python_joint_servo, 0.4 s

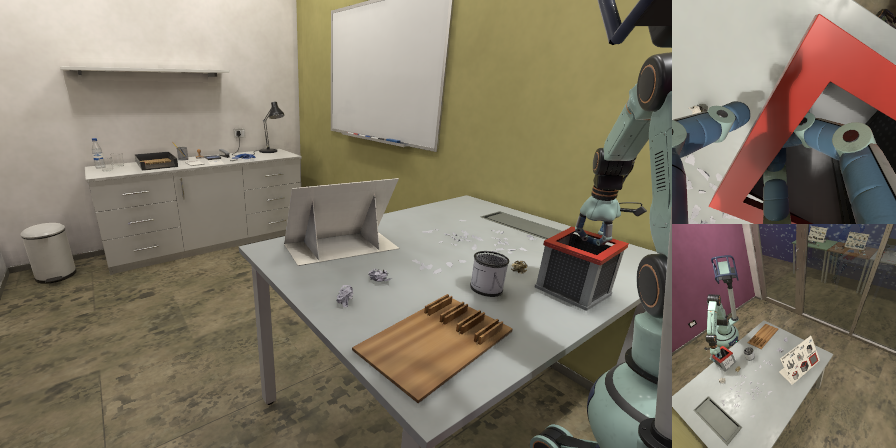R joints 52 7 118 7 41 -144, 241 -342 151, 2 -14 -99, 4 99 -14, 19, tips 0 -37 146, 5 -6 136, -5 -6 137. Torso joints 155. Base. Camera -164 864 594, 77 -53 -36, -56 -83 1
arm.servo_j([0.908, 0.123, 2.061, 0.122, 0.712, -2.510])
arm.gripper.move(0.019)
arm.move_thumb(0.000, -0.037, 0.146)
arm.move_index(0.005, -0.006, 0.136)
arm.move_middle(-0.005, -0.006, 0.137)
torso.move(0.155)
base.move(0.000, 0.000, 0.000)

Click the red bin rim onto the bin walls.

arm.servo_j([0.909, 0.124, 2.061, 0.123, 0.713, -2.511])
arm.gripper.move(0.059)
arm.move_index(0.033, 0.018, 0.146)
arm.move_middle(-0.034, 0.017, 0.147)
